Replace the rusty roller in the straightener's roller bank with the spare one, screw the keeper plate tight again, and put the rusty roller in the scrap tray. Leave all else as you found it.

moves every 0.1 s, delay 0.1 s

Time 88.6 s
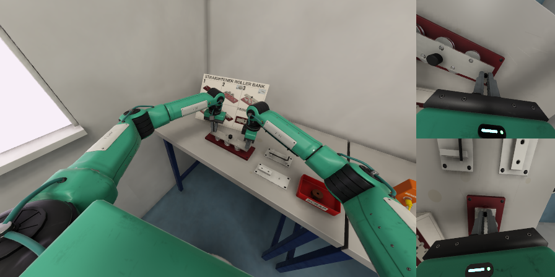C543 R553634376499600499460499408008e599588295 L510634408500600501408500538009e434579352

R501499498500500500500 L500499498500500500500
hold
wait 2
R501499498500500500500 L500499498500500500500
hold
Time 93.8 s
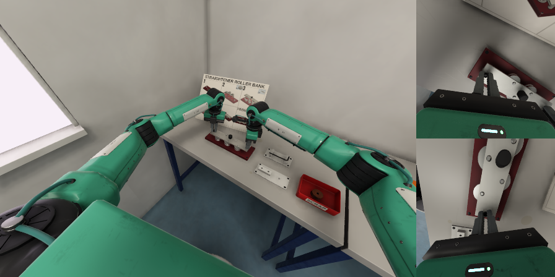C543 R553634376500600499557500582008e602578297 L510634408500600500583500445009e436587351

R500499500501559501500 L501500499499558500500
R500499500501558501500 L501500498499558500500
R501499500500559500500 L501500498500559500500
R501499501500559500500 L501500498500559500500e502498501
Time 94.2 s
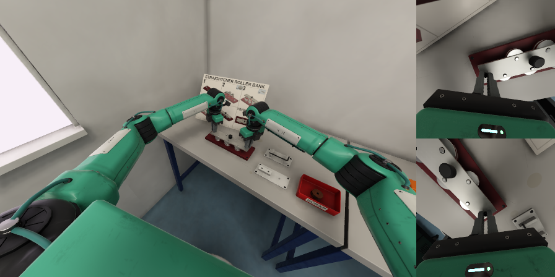C543 R553634376500600500598500520008e602580296 L510634408500600500522500403009e435584352

R501499501501558500500 L501500498500558501500
R501499501501558500500 L501500498499559501500
R502499501501559500500 L501500498499559501500
R502499501500559500500 L501500497499558501500
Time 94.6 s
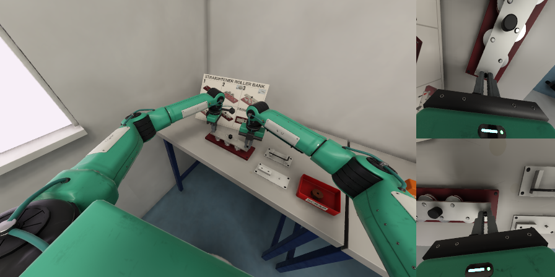C543 R553634376500600499571500430008e601582296 L510634408500600500431500427009e435581352

R502499500500559500500e494510500 L501500497499558501500
R502499500501559500500 L500500497499559501500
R502499500501557500500 L500500497499557501500
R502498500500548500500 L500500497499548501500
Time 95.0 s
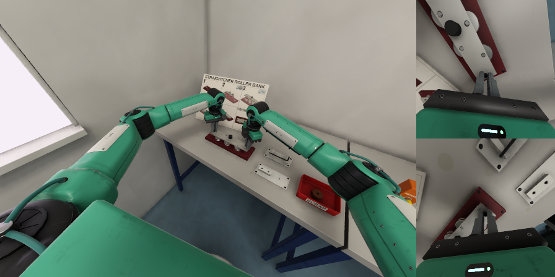C543 R553635376500600500503500400008e600586295 L510634408500600500400500495009e434579352

R502498500500536500500 L500500497500536501500
R502498500500520499500 L500500497500520501500
hold
hold
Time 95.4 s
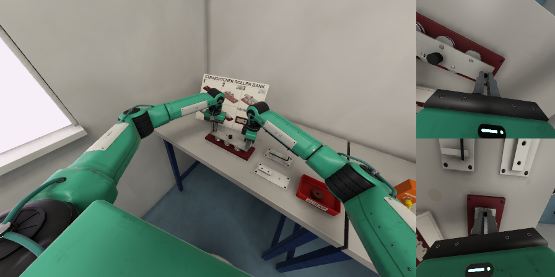C543 R553635376500600499460499408008e599588295 L510634408500600501408500538009e434578353

hold
R501499498500500500500 L500499498500500500500
hold
hold
hold
R501499498500500500500 L500499498500500500500
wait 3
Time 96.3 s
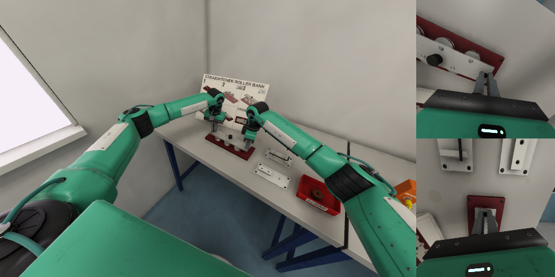C543 R553635376500600499459499409008e599588295 L510634408500600501408500539008e434578352

R501499499501488500510 L500499498499488500510
R502498499501475500508 L500500497499475500508
R502498499501460500500 L500500497500460500500
R501499499500448500500 L500499499500448500500
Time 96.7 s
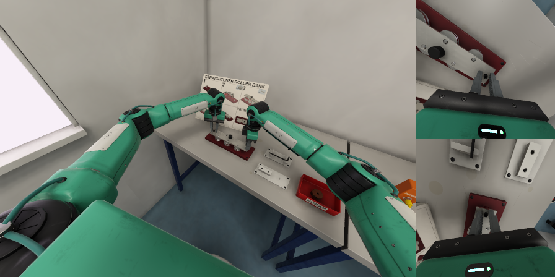C543 R553634376500600500503500400016e600586295 L510634408500600500400500496016e434579352

R500499499500443499500 L500498499500442500500
R500499499500442500500 L500498499500441500500
R500498499501441500500 L500499498501442499500
R501499499501441500500 L501499498501441499500
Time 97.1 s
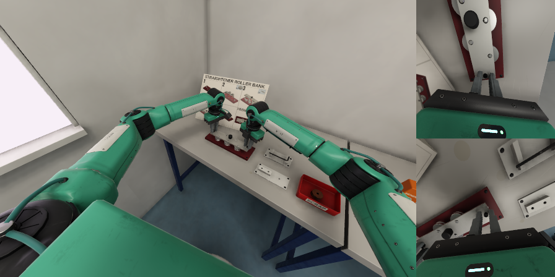C543 R553634376501600500578500438016e601582296 L510634408500600500439500421016e434581352

R501499498500442500500 L501498499500441500500
R500499498500442500500 L501498499500442500500
R500499499501441500500 L501499499501442500500
R500499499501441500500 L500499498501441500500e505509498
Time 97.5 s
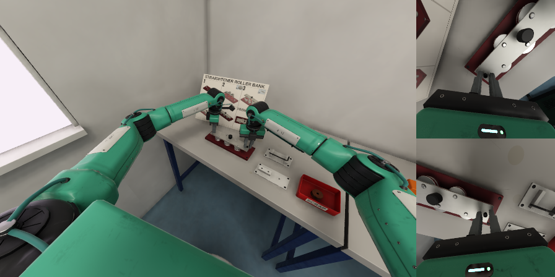C543 R553634376500600500598499520016e602579296 L510634408500600500521500402016e435583352

R500498499500441500500 L500499498500441499500
R500498498500441500500 L500499499501441499500
R500499498500442500500 L500499499501442500500
R501499498500442500500 L501498498500442500500
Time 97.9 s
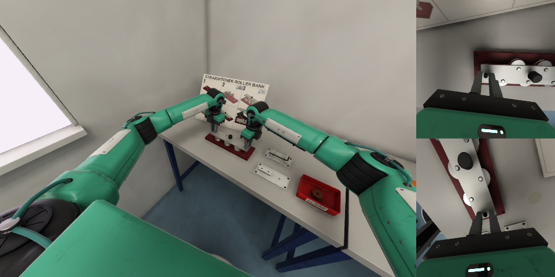C543 R553634376500600500548500588016e603577297 L510634408500600500589500454016e436586351

R501499499500441500500 L501498498500441500500
R500499499501441500500e498500501 L500499499501441500500
R500499499501442500500 L500499499501442500500e507511497
R500499498500442500500 L501498498500442499500
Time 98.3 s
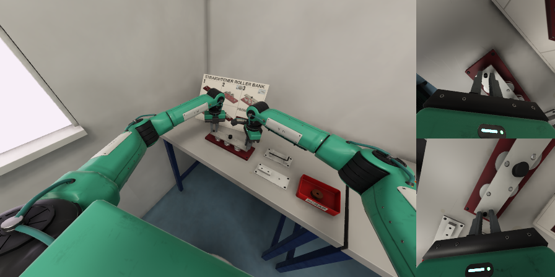C543 R553634376500600501474499597016e603576297 L510634408500600500596500528016e437589350

R501498499500441500500 L501499498500441499500
R500498499500441500500 L500499499500441500500
R500500498500441500500 L500498499500442500500
R500499498500444500500 L501498499501444500500
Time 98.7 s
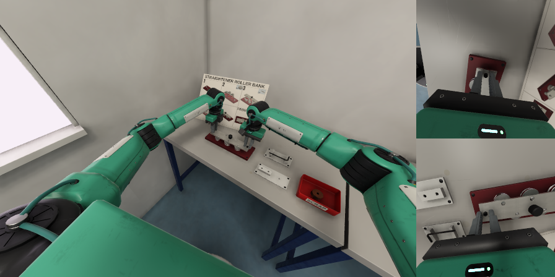C543 R553634376500600500409500542016e603573297 L510634408500600500540500592016e438593349

R501499499500453500500 L501499498501452500500
R500499499501464500500 L501499498500464500500
R500499498501480500500 L500499499500481500500
L500499499500494500500
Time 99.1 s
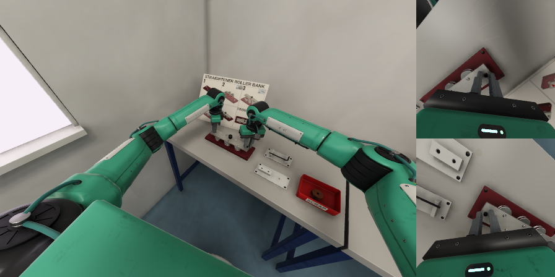C543 R553634376500600500401500489016e603572297 L510634408500600500487500599016e440595348

L500499498500499500500
hold
hold
R500499499500511500484 L500498499500511500484
R500499499500524500500 L500498499500524500500
